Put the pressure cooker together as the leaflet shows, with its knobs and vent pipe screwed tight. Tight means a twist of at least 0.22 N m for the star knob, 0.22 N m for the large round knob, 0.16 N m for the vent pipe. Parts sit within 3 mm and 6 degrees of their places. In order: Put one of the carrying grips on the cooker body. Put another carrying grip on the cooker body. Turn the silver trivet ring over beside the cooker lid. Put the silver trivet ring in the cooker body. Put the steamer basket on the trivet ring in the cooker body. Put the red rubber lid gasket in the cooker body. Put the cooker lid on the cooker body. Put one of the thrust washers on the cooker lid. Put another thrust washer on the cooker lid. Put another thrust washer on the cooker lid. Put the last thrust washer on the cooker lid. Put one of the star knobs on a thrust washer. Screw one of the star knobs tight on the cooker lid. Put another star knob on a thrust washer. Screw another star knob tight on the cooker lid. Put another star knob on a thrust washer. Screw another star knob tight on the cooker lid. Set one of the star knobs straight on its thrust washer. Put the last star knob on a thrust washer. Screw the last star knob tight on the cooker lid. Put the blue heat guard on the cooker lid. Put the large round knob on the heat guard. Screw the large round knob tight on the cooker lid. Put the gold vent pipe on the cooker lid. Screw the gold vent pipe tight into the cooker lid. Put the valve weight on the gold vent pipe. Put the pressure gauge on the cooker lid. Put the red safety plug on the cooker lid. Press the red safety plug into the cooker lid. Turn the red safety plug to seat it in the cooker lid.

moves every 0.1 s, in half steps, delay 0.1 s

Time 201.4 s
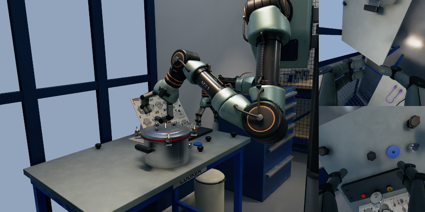C512 R565613651501600498413500451104t500439646i512561647m488560647e629550604 L492562492449581528571559461025t500522630i512480631m488480630e566552421

R498538498t500505500i500489500m500489500
R500526498t500506500i500489500m500489500
R502512498t500507500i500489500m500489500
Rt500508500i500489500m500488500
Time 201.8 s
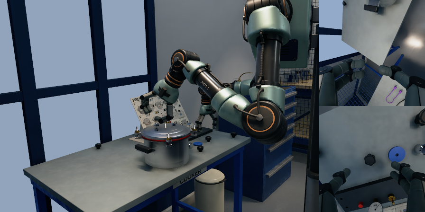C512 R564622651501600498413500451084t500446646i512547647m488546647e626551602 L492562492449581528571559461025t500522630i512480631m488480630e566552421

Rt500509500i500489500m500490500
Rt500509500i500495500m500495500
Rt500509500i500496500m500497500
Rt500509500
